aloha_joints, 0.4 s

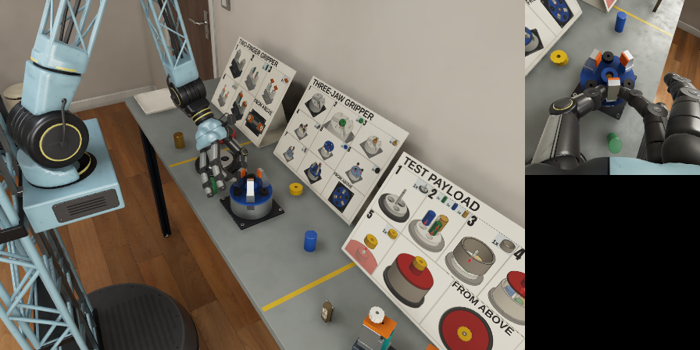R joints -20 26 -6 144 96 -42 66, 492 -83 105, 24 -66 -71, -89 -44 11, 11, tips 0 -19 175, 30 94 176, 0 16 176, -30 95 176. Torso joints 537. Camera 153 -910 784, 36 71 -61, 89 -45 0
[-0.356, 0.449, -0.097, 2.517, 1.683, -0.741, 1.160, 0.07, 0.000, -0.019, 0.175, 0.030, 0.094, 0.176, 0.000, 0.016, 0.176, -0.030, 0.095, 0.176, 0.537]

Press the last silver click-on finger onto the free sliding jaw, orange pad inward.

[-0.355, 0.440, -0.096, 2.518, 1.689, -0.743, 1.149, 0.00, 0.000, 0.011, 0.159, 0.030, 0.094, 0.176, 0.000, -0.023, 0.155, -0.030, 0.094, 0.176, 0.537]
